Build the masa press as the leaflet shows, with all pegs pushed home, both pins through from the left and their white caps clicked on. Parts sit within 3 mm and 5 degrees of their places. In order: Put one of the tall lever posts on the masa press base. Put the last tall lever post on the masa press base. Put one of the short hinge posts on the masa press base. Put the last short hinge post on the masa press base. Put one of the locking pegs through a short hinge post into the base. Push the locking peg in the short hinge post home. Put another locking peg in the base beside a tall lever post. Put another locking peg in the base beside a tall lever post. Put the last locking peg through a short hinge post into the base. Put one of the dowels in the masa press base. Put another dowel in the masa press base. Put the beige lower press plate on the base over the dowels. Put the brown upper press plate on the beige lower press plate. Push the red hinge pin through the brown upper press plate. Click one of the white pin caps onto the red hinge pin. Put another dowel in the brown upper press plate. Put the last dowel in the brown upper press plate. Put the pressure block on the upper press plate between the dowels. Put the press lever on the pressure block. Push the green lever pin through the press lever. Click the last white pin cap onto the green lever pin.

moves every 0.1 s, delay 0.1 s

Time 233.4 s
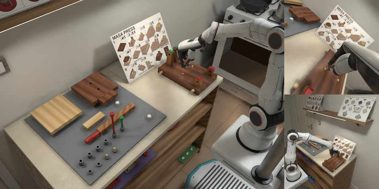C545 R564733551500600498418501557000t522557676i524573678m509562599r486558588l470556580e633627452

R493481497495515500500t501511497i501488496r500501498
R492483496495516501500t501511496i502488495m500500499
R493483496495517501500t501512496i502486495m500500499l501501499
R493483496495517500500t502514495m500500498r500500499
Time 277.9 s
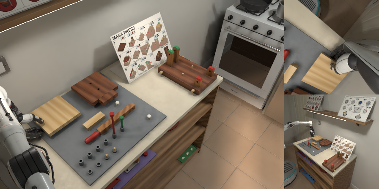C545 R381745451554558561461581456037t513570671i530628678m506627678r482630672l471554577e419673349

R506501506
R506500505
R505498504
R503498502504499497500m500500501
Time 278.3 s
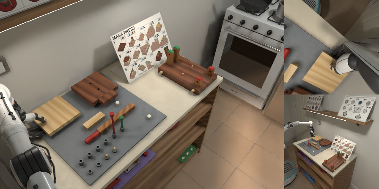C545 R383746453553559561461581456037t513570671i530628678m506628677r482630672l471554577e420675350

R500497499507499493500i500499500
R498496496510500491500i500498500m500501501
R499496497511500491500
R499496498510500491500i500497500m500502500
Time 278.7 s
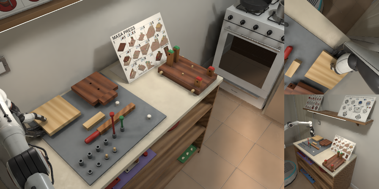C545 R383744453558547567469588465036t513570671i530628678m506627679r482630672l471554577e417672346

R501496500509500492500
R502497501507500494500m501501499
R505497503505500496500m501502498
R506498505502500498500i500498501m500501498
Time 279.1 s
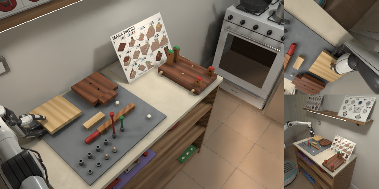C545 R384742454562532571478595476037t513570671i530627678m506628678r482630672l471554577e415672345

R507499504i500499501m499500499
R505499503m499499500
Ri499499500m499498502
hold
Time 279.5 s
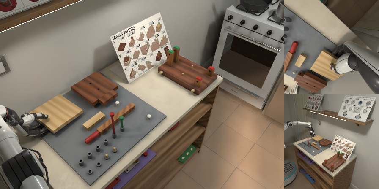C545 R385742455562531572479595477037t513570671i530627679m505628677r482630672l471554577e416672345

Ri499500499m500499501
Ri500501499m501500500
R501499499i501501499
R503499501501499500500i502501499m502500499
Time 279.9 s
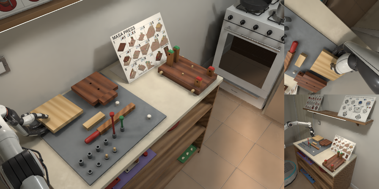C545 R385742455562531572479595477037t513570671i529628677m506628678r482630672l471554577e416672345

R506499503502496501500i502499500
R509499506501495502500i501498501
R510499508i499499501m499499500
R507499507m498498501
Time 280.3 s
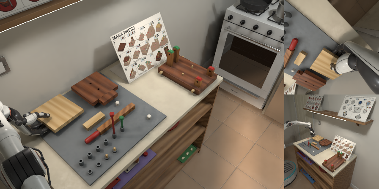C545 R388742458558531575479595477037t513570671i531628678m507628677r482630672l471554577e418668345

Ri498499501m497497501
R501498500i498497501m498498501
Rm499499500
Ri499497500m501501500
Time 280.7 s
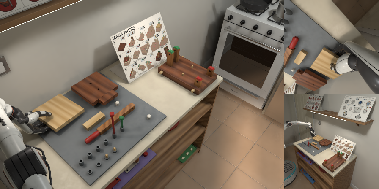C545 R389742459558531575479595477035t513570671i529627679m504626678r482630672l471554577e419668345

Ri501500499
Ri502503499
R503499503500498500500i503504498
R505498506500496500500i503503499
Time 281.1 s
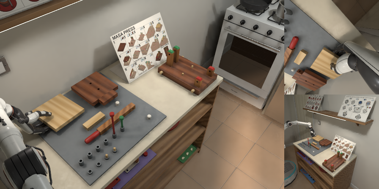C545 R389742460558531576479595477037t513570671i530629677m505628678r482630672l471554577e419668345

R505498505i502501500m501500499
Ri500498501m501499499
Ri498497501m501498499
Ri497496501
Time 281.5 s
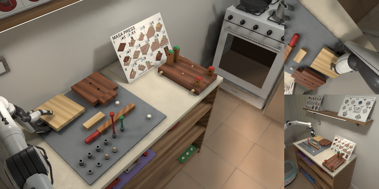C545 R390742461556531577480595476037t513570671i531629678m506628677r482630672l471554577e420667345

Rt505518491i497499501m500498500
Rt509527484i499501500m499499500
Rt509527484i500499500m499500501
Rt509522482i501498500m499501501
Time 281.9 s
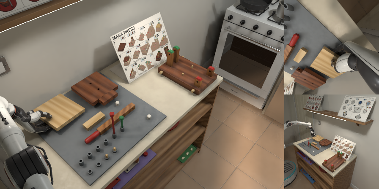C545 R390742461556531577480595476017t520591660i529630678m506628678r482630672l471554577e420667345

Rt511522480i502495500m499500501
Rt513521480i501492501m499498501
Rt512520479i500487501m500496500r500498501
Rt511520478m501492499r500495502
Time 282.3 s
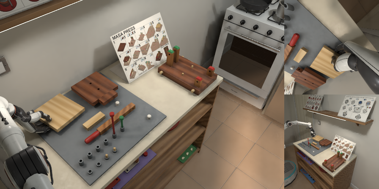C545 R390742461556531577480595476014t530597654i532635677m505631679r482633672l471554577e420667345

Rt503521477i499489501m501491499r500493502
R501500498500500501500t496522478m501490499r499491501l501500500
hold
R500499499m500498499r500502498l497500500
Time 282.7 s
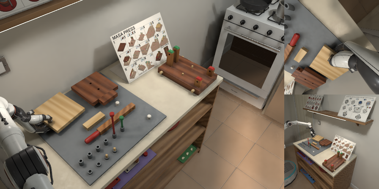C545 R390742461555530578481595476014t535598652i531636676m506629678r481629674l472554577e420667345

Rt496519482m500497499r502504497l497500500
Ri498494502m500506500r501511499
Ri497494502m500509500r500506500l498499500
Rm500511500r499501502
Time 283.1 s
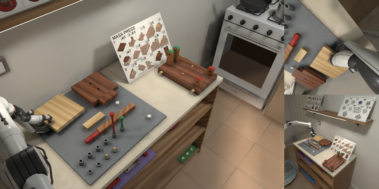C545 R390741461555530578481595476017t534599650i530642676m506635678r482639672l469554577e420667345

Rt498516484i498488502m500512499r499500502l498499500
Rt498515486i499486503
Ri500490502r499498501
Rm500507499r499496501
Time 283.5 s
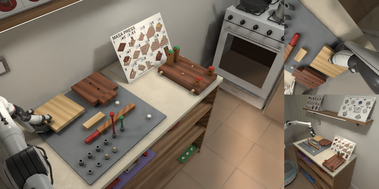C545 R390741462555530578481595477019t534600649i530643675m506638679r481640674l466553577e420667345

hold
Rm500498499r500498500l503500500
Rm500497499r501497500
Ri500492502m499496500r501496499l502501500
Rr501495500l501501500
Rr500495500
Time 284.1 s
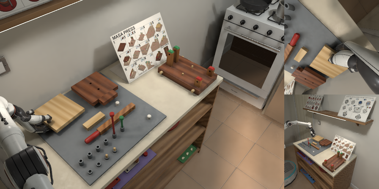C545 R390741461555530577481595476018t533601649i530644675m505635678r482638673l469553577e420667345

Rm500499500r500495501
R500499498502500500500r499496502
R500496497504500499500
R499494495506500497500
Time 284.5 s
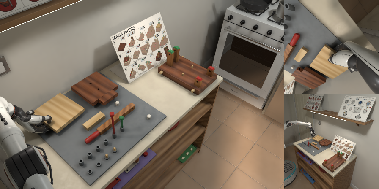C545 R389741461556529578482596478017t534601649i530644675m505635678r481637674l470554577e419667344

R498493494507501496500m501500500r500501500
R497494494508501496500r501501499
R497494495508500496500t497512488m501497500
R497494495508500495500t497511489i500491502m501492500r501498499
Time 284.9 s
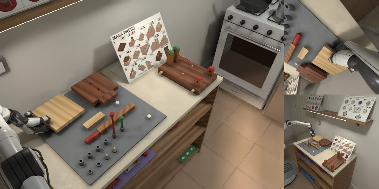C545 R389738459558517580488599488017t534603647i530644675m506640678r481641673l470554577e417666342

R496494495508500495500m500489500r501494500
R497495496507500496500m500486500r500492501
R499495497505500497500
hold
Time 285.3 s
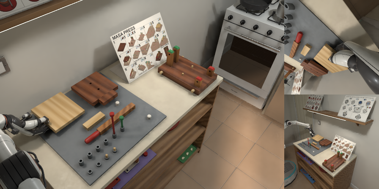C545 R387736458558505581495600497016t534604647i529643675m506639678r482636673l470554577e415666340

R500497499
R501497500502500500500
hold
hold
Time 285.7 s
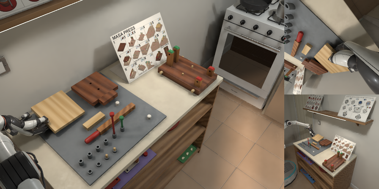C545 R387736457558504581496600498015t535604646i529643675m505638678r481634674l470554577e415666340

hold
hold
R502500501499500501500i501495501m500498500r500504500
R503501502496500503500r500505500
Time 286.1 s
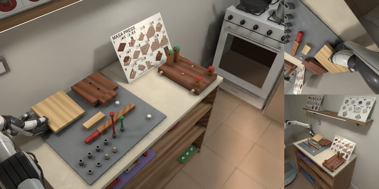C545 R387736458558505581495600497016t534604646i529644675m505639678r481635674l470554577e415666340

R504501503495500505500r499506499
R503501503494500505500m500494501
R503500504494500505500t498509492i500493502r499498501
R503501503495500505500i499495502r500494501
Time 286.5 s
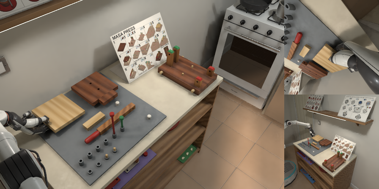C545 R388737459557517580489599488017t533605645i530646675m506642678r481643673l470554577e417666342

R503500502
hold
Rm500495500r501495501
Rm500496500r502493501
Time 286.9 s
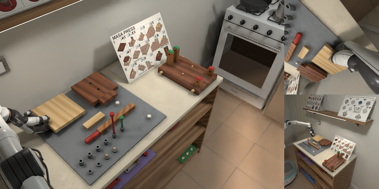C545 R389738460557520580487598485018t533606645i529648674m506641678r481640673l470554577e418666342

Rt501489510i500500501m500500501
Rt502488510i500500501m500501500r502493501
Rt507488511i500500499m500500499
Rt507495503i500500499m500500499r501497500
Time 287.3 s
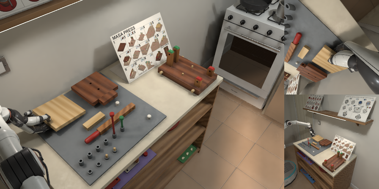C545 R389738460557520580486598486029t536594655i529647675m506641678r483636674l470554577e418666342

Rt506496503r500501499
R500500499499500501500t503495503r499503498
Rt502493505r498503498
Rt502492505r498503499
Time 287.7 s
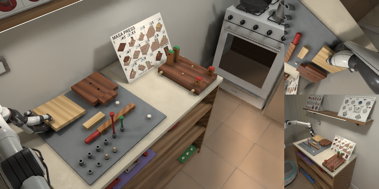C545 R389738460557521580486598485035t542588660i529648674m506641678r482639672l470554577e418666342

Rt502492505r498502500
Rt501492505r499498502
Rt501492505r500497502
Rt500492504r502497502
